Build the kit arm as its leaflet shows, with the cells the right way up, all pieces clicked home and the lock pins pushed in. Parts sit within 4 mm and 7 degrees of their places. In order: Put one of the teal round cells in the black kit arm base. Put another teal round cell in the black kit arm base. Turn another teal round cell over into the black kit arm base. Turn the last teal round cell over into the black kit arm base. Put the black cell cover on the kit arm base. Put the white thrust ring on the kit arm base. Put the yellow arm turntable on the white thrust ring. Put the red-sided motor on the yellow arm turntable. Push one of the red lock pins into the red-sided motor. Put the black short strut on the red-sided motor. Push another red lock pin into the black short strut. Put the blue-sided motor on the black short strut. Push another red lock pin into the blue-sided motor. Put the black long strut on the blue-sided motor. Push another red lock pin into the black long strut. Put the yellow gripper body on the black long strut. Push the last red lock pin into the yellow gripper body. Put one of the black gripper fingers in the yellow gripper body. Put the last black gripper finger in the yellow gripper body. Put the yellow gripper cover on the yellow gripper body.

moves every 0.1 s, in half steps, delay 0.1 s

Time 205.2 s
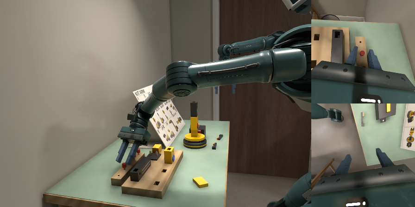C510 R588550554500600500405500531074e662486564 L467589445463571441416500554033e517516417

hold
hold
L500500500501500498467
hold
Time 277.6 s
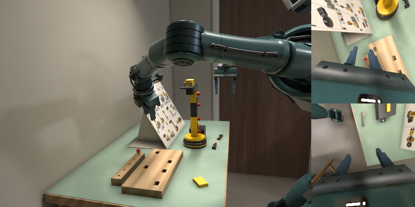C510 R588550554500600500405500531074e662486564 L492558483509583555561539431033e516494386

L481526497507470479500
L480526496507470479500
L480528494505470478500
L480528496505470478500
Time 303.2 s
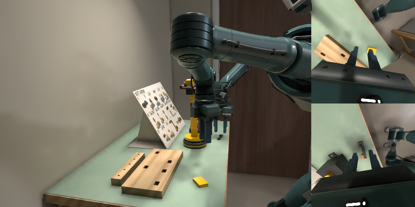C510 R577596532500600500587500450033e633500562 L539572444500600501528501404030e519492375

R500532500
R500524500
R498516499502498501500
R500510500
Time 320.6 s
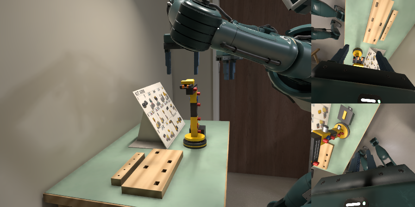C510 R580528513500600500591500542020e639479559 L522515448499599510405496531080e521487372

L492504473
L497502494497500501500
L500500500
hold
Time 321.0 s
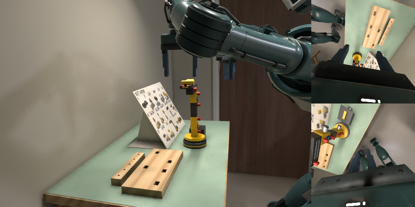C510 R580528513500600500591500542020e639479559 L520515441499600509405496531080e523489366

hold
hold
hold
hold
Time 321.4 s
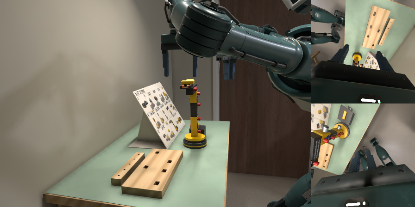C510 R580528513500600500591500542020e639479559 L520515441499600508405496531080e523489366

hold
hold
hold
hold
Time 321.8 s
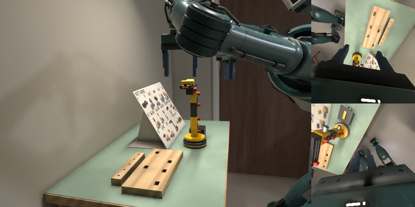C510 R580528513500600500591500542020e639479559 L520515441499600508405496531080e523489366

done
